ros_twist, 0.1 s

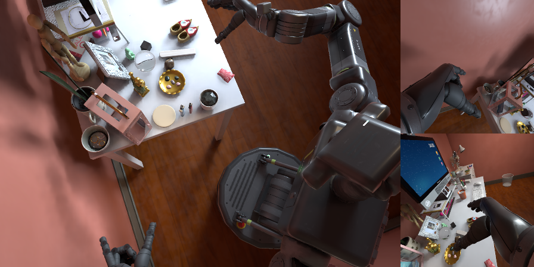R 492 -315 282, 69 42 -59, 55 -83 4, 96, tips 15 -12 123, 21 106 124, 4 106 125, -13 107 122, -28 104 102. L 444 296 318, 53 -63 -57, -76 -65 1, 72, tips 15 12 123, 16 -105 124, 7 -44 76, -10 -39 69, -22 -39 61. Camera 331 148 1005, 9 -20 -98, -91 -42 0

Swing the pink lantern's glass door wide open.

right_twist: {linear: {x: 0.000, y: 0.000, z: 0.000}, angular: {x: 0.00, y: 0.00, z: 0.00}}
right_gripper: {position: 0.096}
right_thumb: {thumb_x: 0.000, thumb_y: 0.000, thumb_z: 0.000}
right_index: {index_x: 0.000, index_y: 0.000, index_z: 0.000}
right_middle: {middle_x: 0.000, middle_y: 0.000, middle_z: 0.000}
right_ring: {ring_x: 0.000, ring_y: 0.000, ring_z: 0.000}
right_little: {little_x: 0.000, little_y: 0.000, little_z: 0.000}
left_twist: {linear: {x: 0.048, y: -0.076, z: -0.050}, angular: {x: 0.00, y: 0.00, z: 0.09}}
left_gripper: {position: 0.058}
left_thumb: {thumb_x: 0.000, thumb_y: -0.049, thumb_z: 0.000}
left_index: {index_x: 0.000, index_y: 0.055, index_z: 0.001}
left_middle: {middle_x: 0.000, middle_y: 0.000, middle_z: 0.000}
left_ring: {ring_x: 0.000, ring_y: 0.000, ring_z: 0.000}
left_little: {little_x: 0.000, little_y: 0.000, little_z: 0.000}
